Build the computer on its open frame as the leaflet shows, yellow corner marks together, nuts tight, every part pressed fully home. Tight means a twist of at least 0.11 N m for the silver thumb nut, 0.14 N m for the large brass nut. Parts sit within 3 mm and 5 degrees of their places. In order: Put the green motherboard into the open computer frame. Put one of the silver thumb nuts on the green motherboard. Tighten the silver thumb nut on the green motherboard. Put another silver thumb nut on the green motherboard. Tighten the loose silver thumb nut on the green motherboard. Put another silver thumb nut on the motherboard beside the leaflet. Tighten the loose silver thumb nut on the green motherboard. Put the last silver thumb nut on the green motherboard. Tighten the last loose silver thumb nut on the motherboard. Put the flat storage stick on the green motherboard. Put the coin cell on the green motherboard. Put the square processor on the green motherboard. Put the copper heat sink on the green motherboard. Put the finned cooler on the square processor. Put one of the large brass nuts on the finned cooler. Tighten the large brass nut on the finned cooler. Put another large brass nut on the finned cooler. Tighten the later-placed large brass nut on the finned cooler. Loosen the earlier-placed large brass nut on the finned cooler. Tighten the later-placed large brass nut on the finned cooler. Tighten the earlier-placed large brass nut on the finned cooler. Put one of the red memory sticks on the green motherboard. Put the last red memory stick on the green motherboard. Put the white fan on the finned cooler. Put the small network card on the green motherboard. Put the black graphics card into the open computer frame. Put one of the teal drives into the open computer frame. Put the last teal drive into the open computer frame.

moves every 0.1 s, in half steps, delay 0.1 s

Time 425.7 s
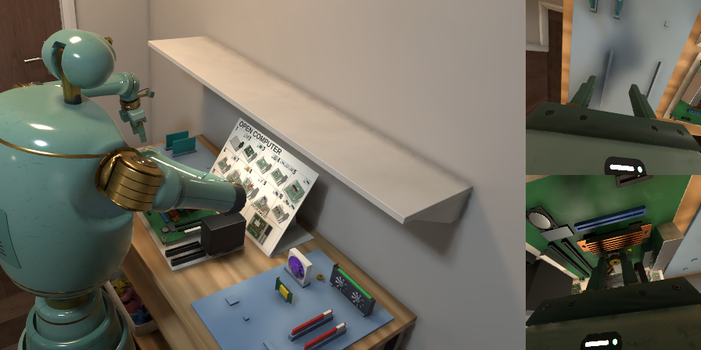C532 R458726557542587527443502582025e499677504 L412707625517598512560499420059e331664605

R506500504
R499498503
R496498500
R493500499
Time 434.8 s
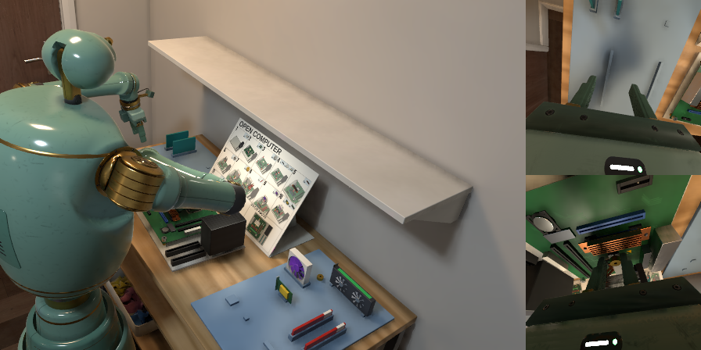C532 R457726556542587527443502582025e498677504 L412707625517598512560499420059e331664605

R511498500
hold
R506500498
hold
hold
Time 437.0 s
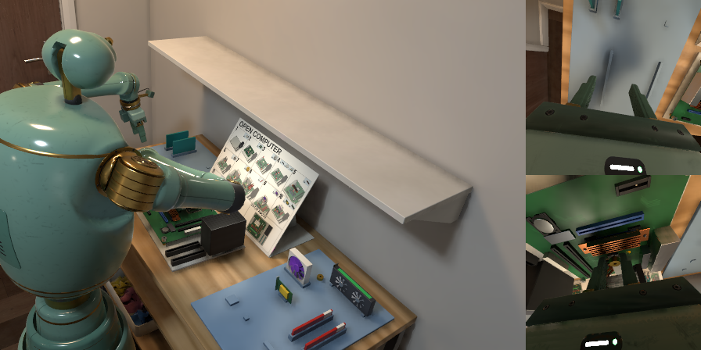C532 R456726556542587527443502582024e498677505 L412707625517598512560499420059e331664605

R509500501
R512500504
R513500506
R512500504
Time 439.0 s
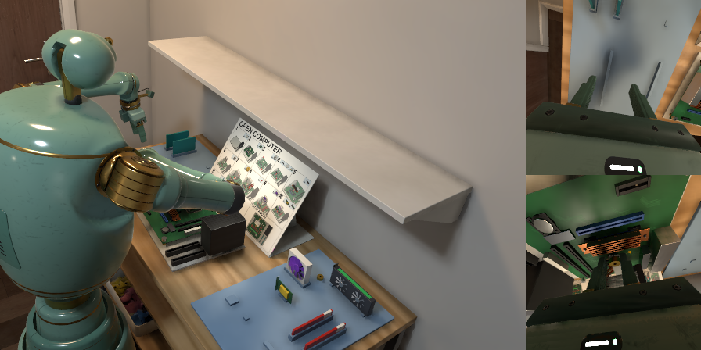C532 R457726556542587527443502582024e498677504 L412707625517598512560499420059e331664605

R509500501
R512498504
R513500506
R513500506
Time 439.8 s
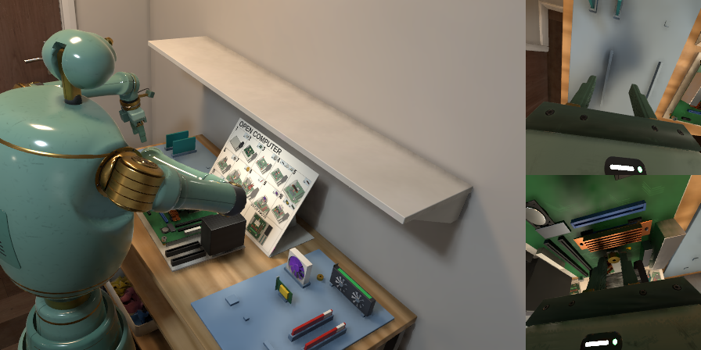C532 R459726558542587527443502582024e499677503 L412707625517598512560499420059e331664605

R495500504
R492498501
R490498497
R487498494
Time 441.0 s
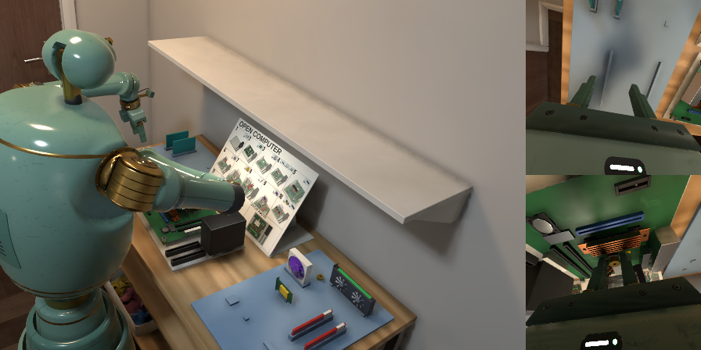C532 R457726556542587527443502582024e498677505 L412707625517598512560499420059e331664605

R509498501
R512500504
R515500505
R512500504
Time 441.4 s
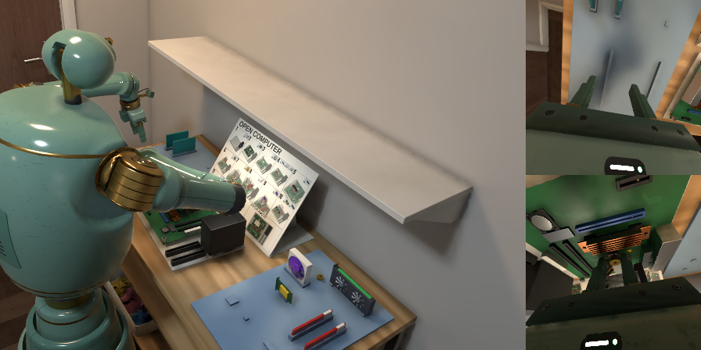C532 R458726557542587527443502582025e499677504 L412707625517598512560499420059e331664605

R508500503
R504500505
R499498507
R497498508
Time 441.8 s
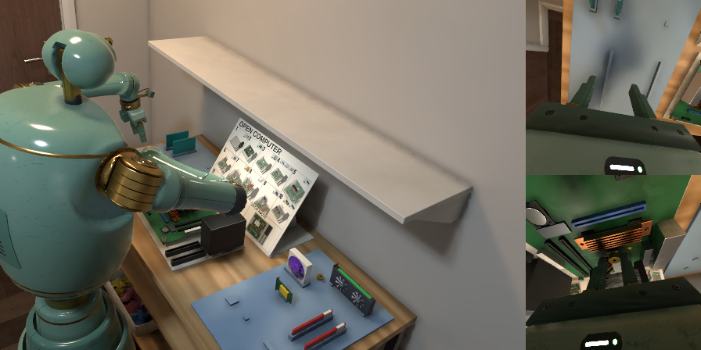C532 R459726558542587527443502582024e499677503 L412707625517598512560499420059e331664605

R496498506
R494498500
R492500497
R488500496
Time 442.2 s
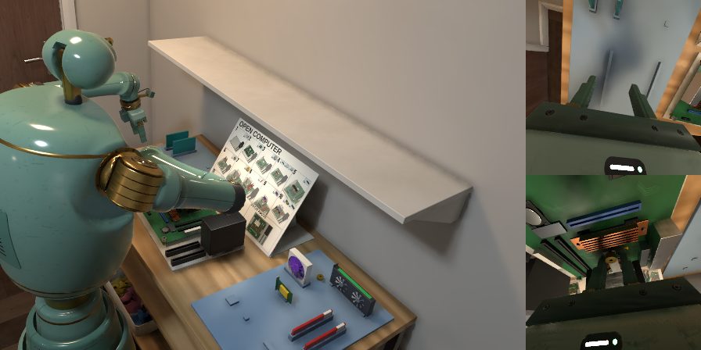C532 R459726559542587527443502582024e498677505 L413707625517598512560499420059e331664605

R486498493
R486498493
R489498494
R495500493
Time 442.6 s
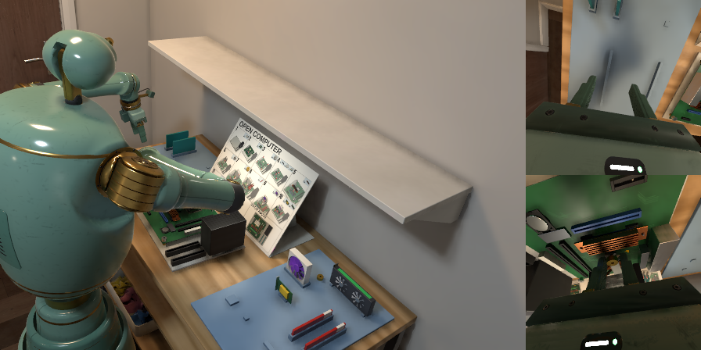C532 R457726558542587527443502582025e497677505 L413707625517598512560499420059e331664605

R503500492
R507498491
R505498491
R506498498
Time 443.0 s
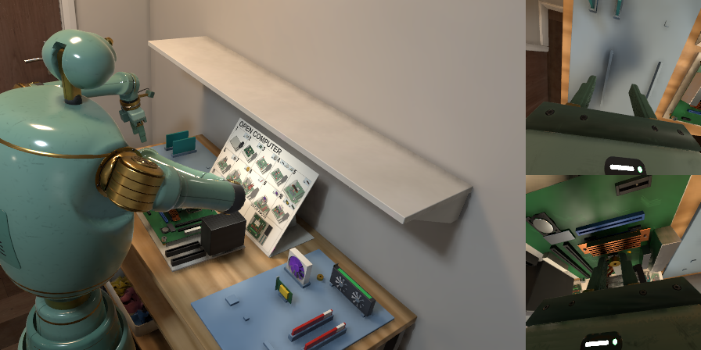C532 R457726556542587527443502582024e498677505 L412707625517598512560499420059e331664605

R509500501
R512500502
R512502502
R509500501
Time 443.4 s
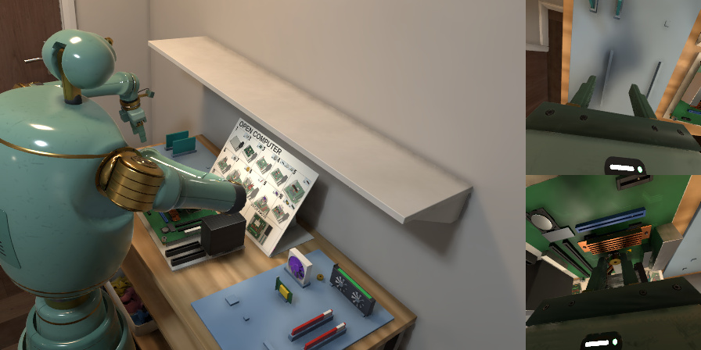C532 R458726557542587527443502582025e499677504 L412707625517598512560499420059e331664605

R506500500
hold
hold
R506500500e498506494
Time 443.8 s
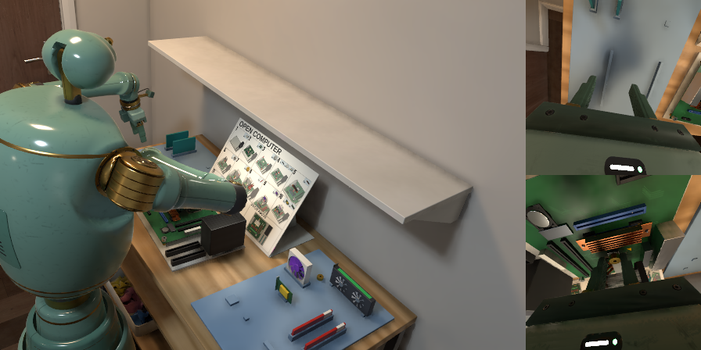C532 R458726557542587527443502582025e499677504 L412707625517598512560499420059e331664605

R507500501
R504500505
R500500506
R497500508
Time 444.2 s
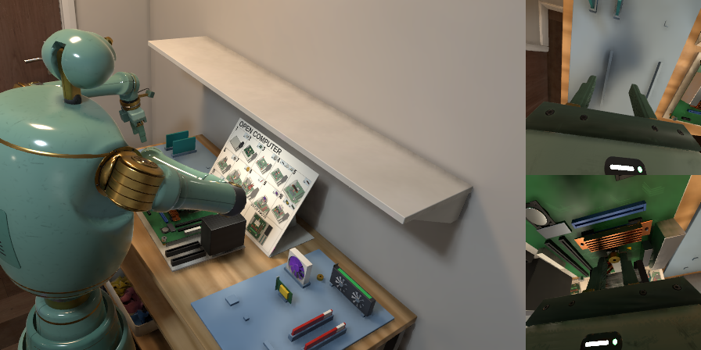C532 R459726558542587527443502582024e499677503 L412707625517598512560499420059e331664605

R494500507
R492498501
R490498496
R487498494
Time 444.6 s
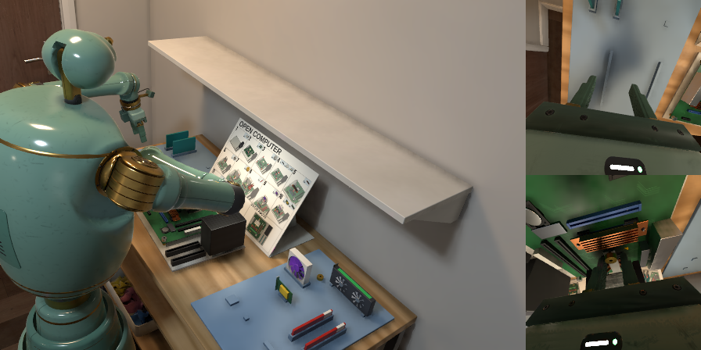C532 R459726559542587527443502582025e498677504 L413707625517598512560499420059e331664605

R487498494
R489498494
R491498493
R495500493
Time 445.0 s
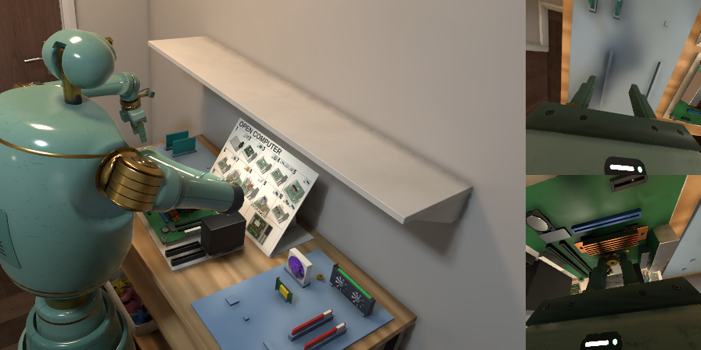C532 R457726557542587527443502582024e497677505 L413707625517598512560499420059e331664605

R501500491
R504500490
R506500493
R506500498
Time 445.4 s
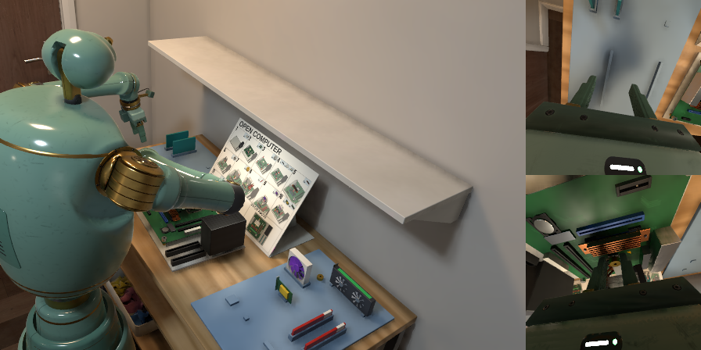C532 R457726556542587527443502582025e498677504 L412707625517598512560499420059e331664605

R508500499
R512500502
R514500503
R512500504
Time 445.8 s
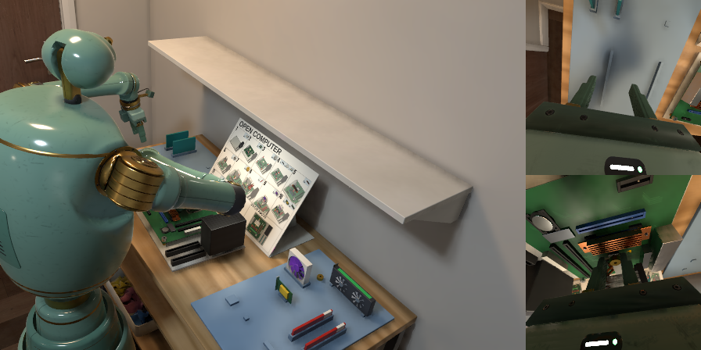C532 R458726556542587527443502582025e498677504 L412707625517598512560499420059e331664605

R512498504
R506498504
R500500506
R496500501
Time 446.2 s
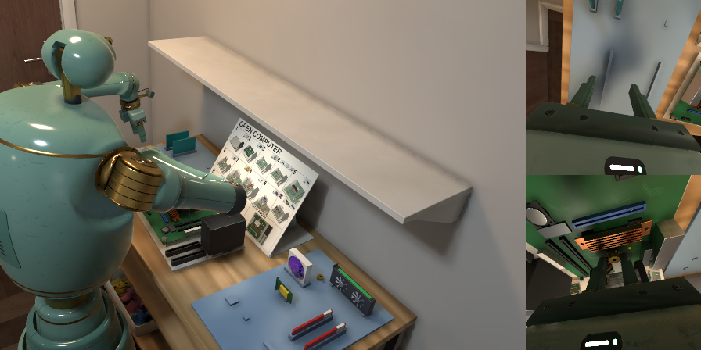C532 R459726558542587527443502582024e499677503 L412707625517598512560499420059e331664605

R492498497
R491498495
R493500494
hold
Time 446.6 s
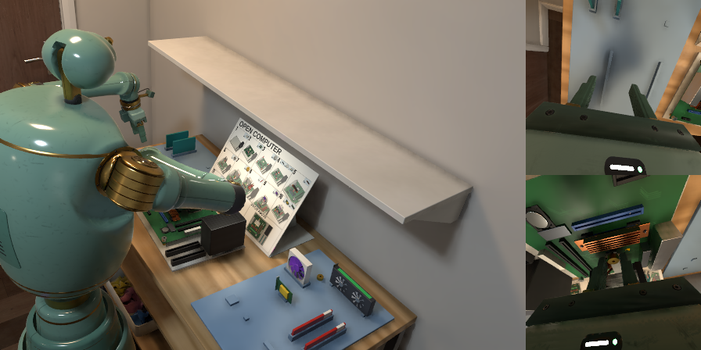C532 R458726557542587527443502582024e498677504 L412707625517598512560499420059e331664605

hold
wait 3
R498500501
hold
R498500501500494500500
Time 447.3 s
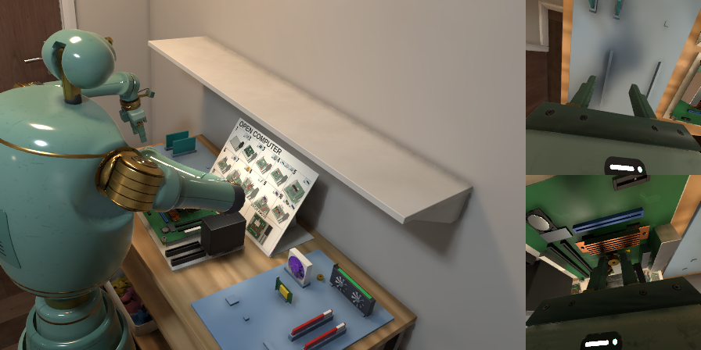C532 R457726557542587527443502582024e498677504 L412707625517598512560499420059e331664605

R497500499500486500500
R499500498500476500500
R502500499500470500500
R500500500502468499500
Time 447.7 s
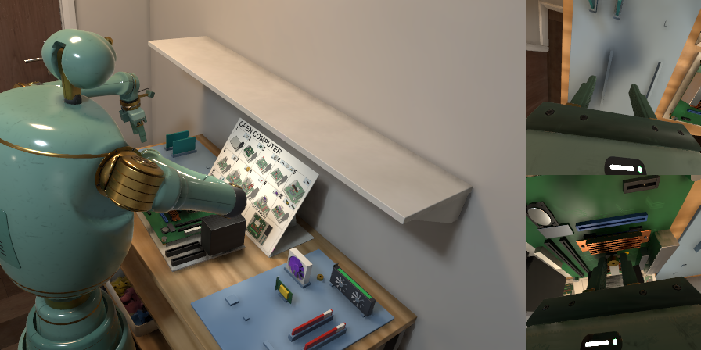C532 R457726557538587532433502574024e499678502 L412707625517598512560499420059e331664605

R500500500502466499500
R502498499500466500500
R502498499500468500500e519502473
R499498498501474502500
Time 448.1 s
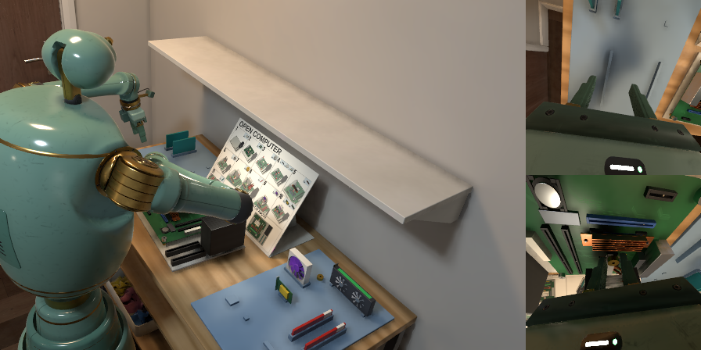C532 R457726557529586541416502555024e503678497 L412707625517598512560499420059e331664605

R499500498501482502500
R500500500500490500500
hold
hold
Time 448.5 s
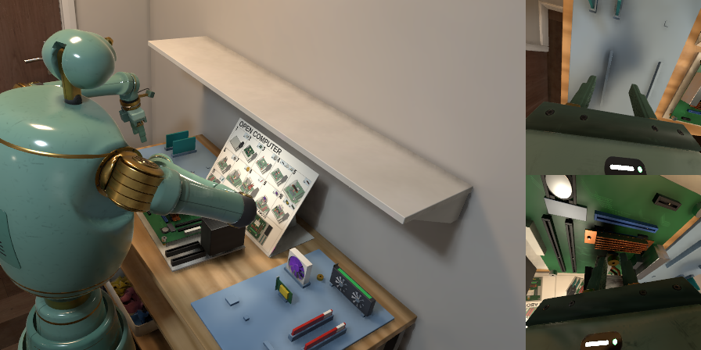C532 R457726557524587544410502544024e506678493 L412707625517598512560499420059e331664605

R499498498500502500476
hold
hold
hold
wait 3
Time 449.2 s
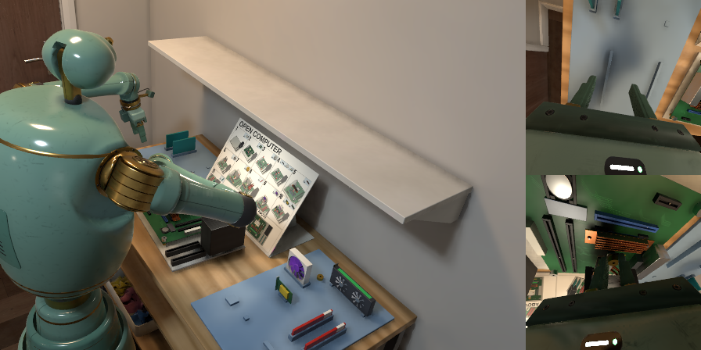C532 R457726557524587544411502545018e506678494 L413707625517598512560499420059e331664605

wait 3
R500500500500508500500
R499500498500516500500
R499498498500526500500
R500498500500534500500
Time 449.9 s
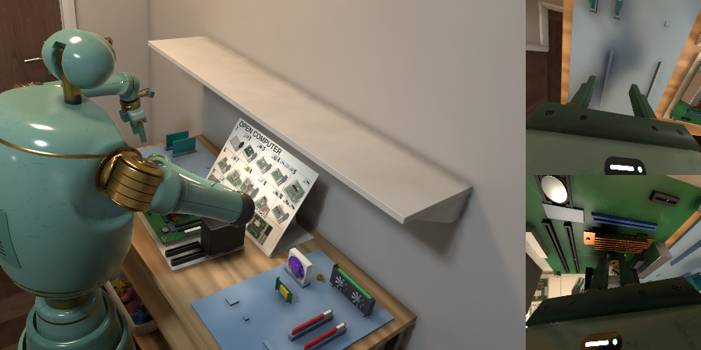C532 R457726557528587541415502553018e505679495 L412707625517598512560499420059e331664605

R500496500500536500500
R500496500502538499500
R500494500502538499500
R500494500502536499500
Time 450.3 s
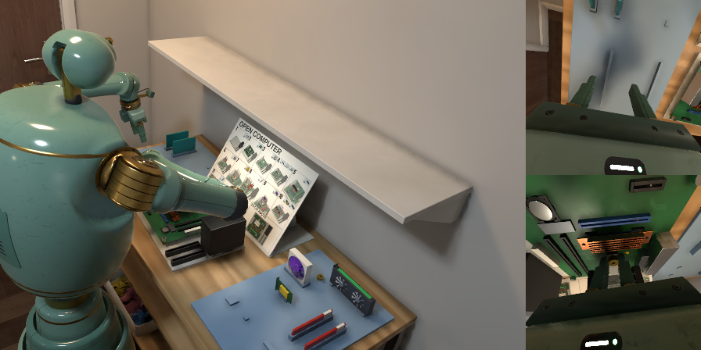C532 R457726557539587532433503574018e500679500 L412707625517598512560499420059e331664605

R500494500503536501500
R500494500502538499500
R500494500502538499500
R500494500502538499500
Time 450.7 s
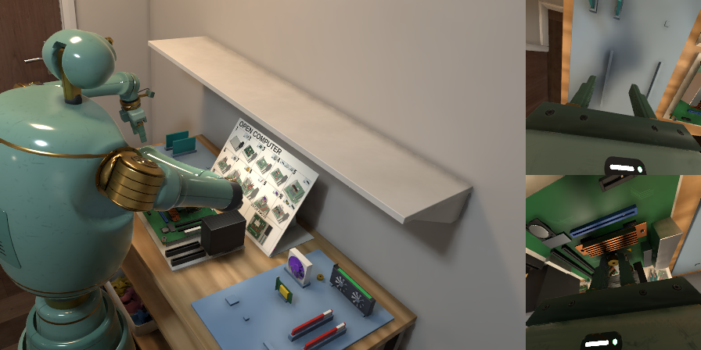C532 R458726557546587519457502590018e496676507 L412707625517598512560499420059e331664605

R499494498502536499500
R499494498502536499500
R499494498500530500500
R499494498500520500500
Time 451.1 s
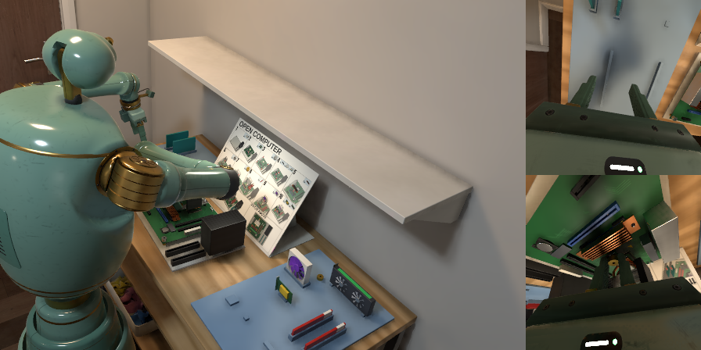C532 R458726557549587506484502599018e493671513 L412707625517598512560499420059e331664605

R499494498502510499500
hold
hold
R499494498499500498515
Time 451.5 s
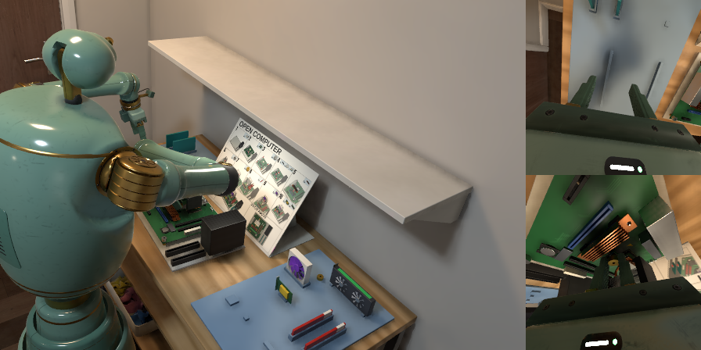C532 R458726557549587503491502600018e492669514 L413707625517598512560499420059e331664605

R499494498499500498506
hold
hold
R500500500500498500500
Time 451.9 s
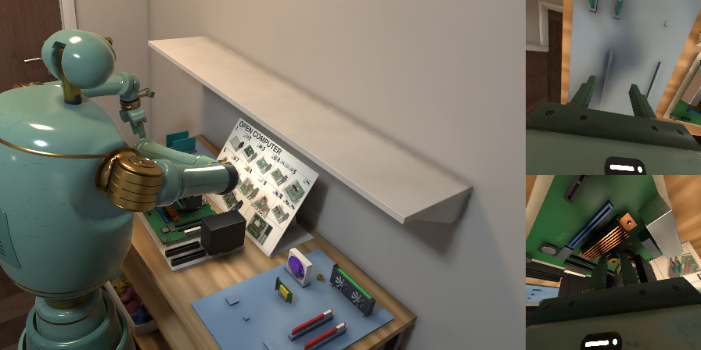C532 R458726557550587503491502600024e492668515 L412707625517598512560499420059e331664605

R499500498500492500500e503512492
R499500498500486500500
R502500499500478500500
R500500500502470499500
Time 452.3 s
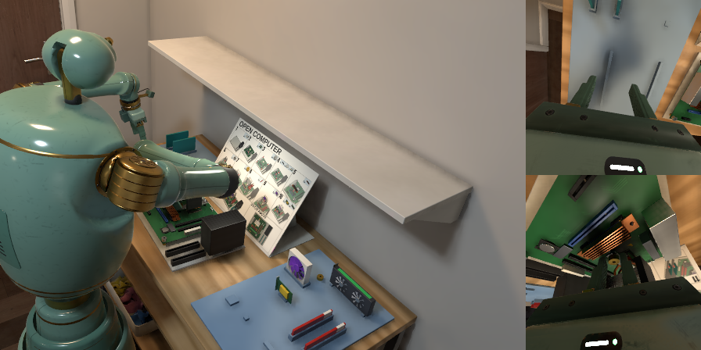C532 R458726557549587507483502598024e492670514 L412707625517598512560499420059e331664605

R499500498502468499500
R499500498500468500500
R500500500500466500500e510530470
R500500500500468500500
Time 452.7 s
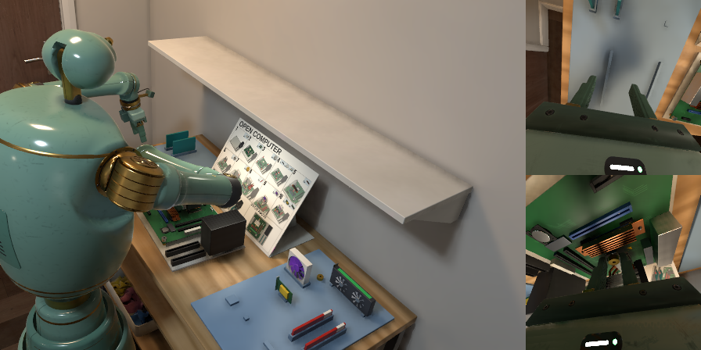C532 R457726557546587519459502591024e495675509 L412707625517598512560499420059e331664605

R500500500500474500500
R500500500500482500500
R503500501500490500500
R506500504
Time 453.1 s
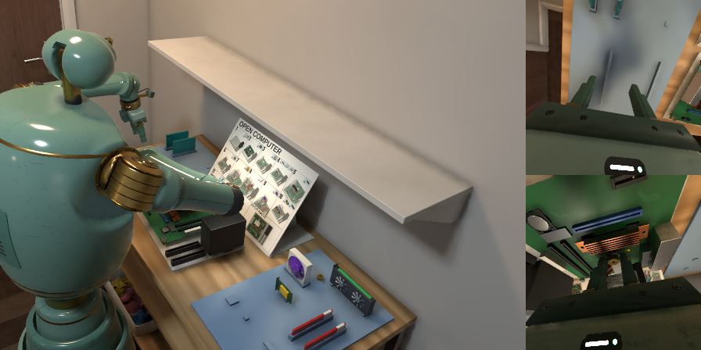C532 R458726557542587527444502583024e497679504 L412707625517598512560499420059e331664605

R508500503
R506500504
R500500506
R494498507
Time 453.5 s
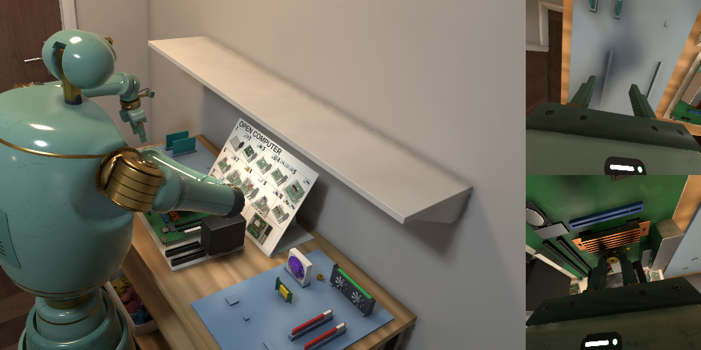C532 R459726559542587527443502582024e498679503 L412707625517598512560499420059e331664605

R493498503
R489498500
R486498497
R488498496
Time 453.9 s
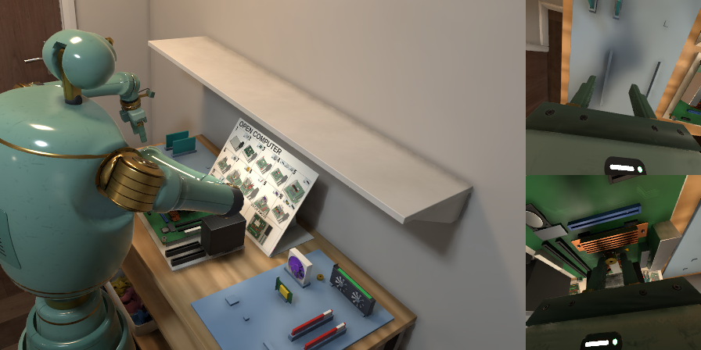C532 R458726559542587526444503582025e497679504 L413707625517598512560500420059e331664605

R487498494
R489498494
R493498492
R500500489
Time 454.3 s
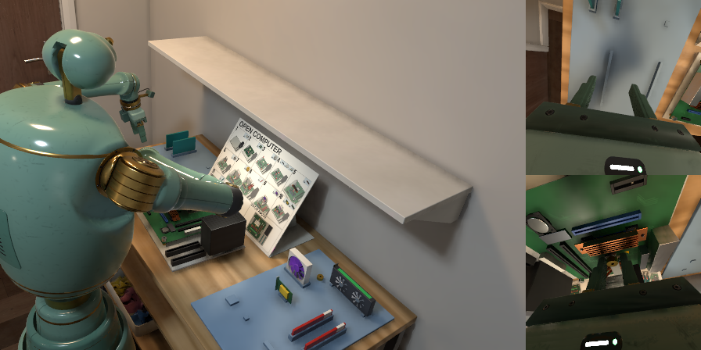C532 R456726557542587527444502582024e496679504 L413707625517598512560499420059e331664605

R504500490
R505500491
R505498496
R508498499
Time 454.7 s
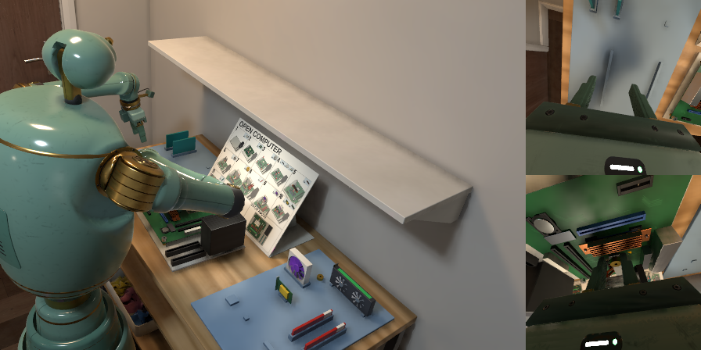C532 R457726556542587527443502582025e498679503 L412707625517598512560499420059e331664605

R513498501
R516498502
R514500503
R512500504
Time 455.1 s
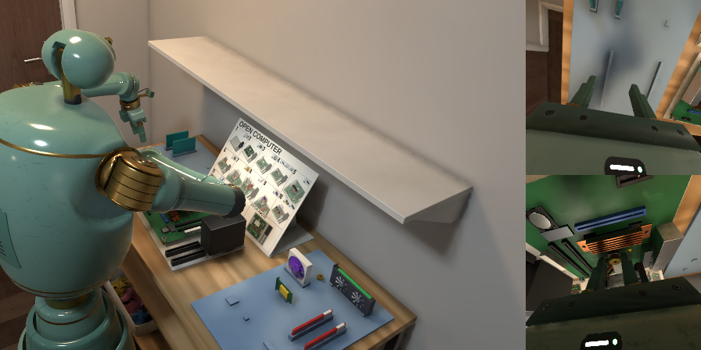C532 R458726557541587527443502582025e498679502 L412707625517598512560499420059e331664605

R504500505
R499500509
R495500509
R492498507e489506504
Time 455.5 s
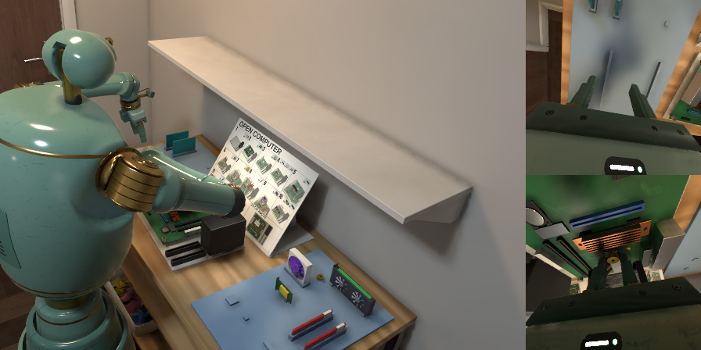C532 R459726558542587527443502582024e498679503 L413707625517598512560499420059e331664605

R493498503
R490498497
R485498495
R485498495
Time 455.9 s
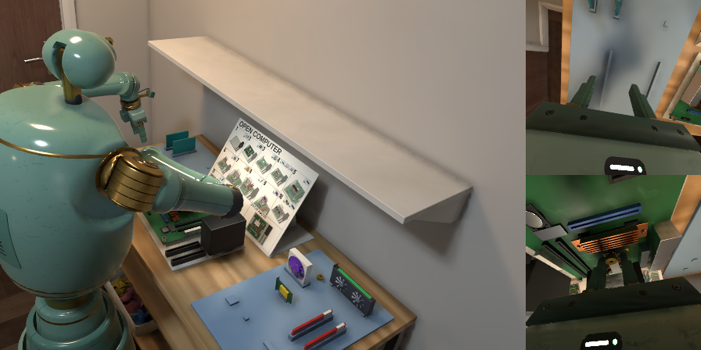C532 R458726558542587526444502582025e497680503 L413707625517598512560500420059e331664605

R487498494
R487498494
R493498492
R500498489
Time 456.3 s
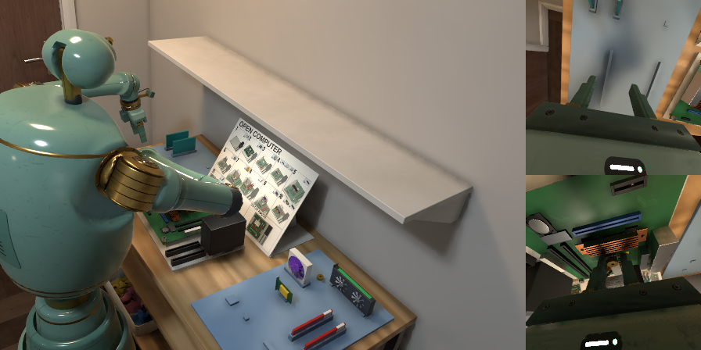C532 R456726557542587526444502582025e496679504 L413707625517598512560499420059e331664605

R504500490
R507500491
R507500495
R511500500
